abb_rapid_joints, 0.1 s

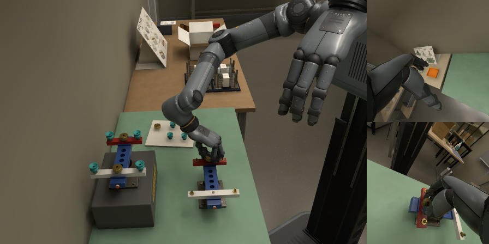R joints 41 53 -51 92 103 -86 -94, 480 -193 111, 0 0 -100, -66 75 0, 19, tips 15 28 123, 25 63 124, 6 64 123, -13 40 62. L joints 112 79 -77 89 -93 90 -129, 574 217 589, 0 0 -100, -95 -31 0, 96, tips 17 13 122, 29 -106 123, 6 -107 125, -18 -107 121. Torso joints 814. Base. Camera 982 519 875, -40 -71 -58, -85 52 -4
T_ROB_R: MoveAbsJ [40.6,53.5,-50.6,92.4,102.7,-85.9,-94.3], vmax, fine, tool0;
T_ROB_R: g_MoveTo 19.0;
T_ROB_R: Set_thumb [14.9,28.2,123.1];
T_ROB_R: Set_index [25.0,63.4,124.2];
T_ROB_R: Set_middle [5.6,64.1,123.3];
T_ROB_R: Set_ring [-13.2,40.2,62.5];
T_ROB_L: MoveAbsJ [112.0,79.1,-76.6,89.5,-93.3,90.4,-128.8], vmax, fine, tool0;
T_ROB_L: g_MoveTo 96.0;
T_ROB_L: Set_thumb [16.9,12.6,122.0];
T_ROB_L: Set_index [29.1,-106.0,123.5];
T_ROB_L: Set_middle [5.6,-106.9,124.6];
T_ROB_L: Set_ring [-18.0,-107.0,121.0];
Set_torso [814.1];
Set_base [0.0,0.0,0.0];

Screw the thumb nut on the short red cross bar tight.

T_ROB_R: MoveAbsJ [32.6,60.3,-46.4,101.7,100.7,-69.1,-72.8], vmax, fine, tool0;
T_ROB_R: g_MoveTo 3.8;
T_ROB_R: Set_thumb [19.0,47.6,117.4];
T_ROB_R: Set_index [24.0,54.2,121.1];
T_ROB_R: Set_middle [5.6,56.8,121.1];
T_ROB_R: Set_ring [-13.2,40.2,59.5];
T_ROB_L: MoveAbsJ [112.0,79.2,-76.6,89.6,-93.4,90.4,-128.8], vmax, fine, tool0;
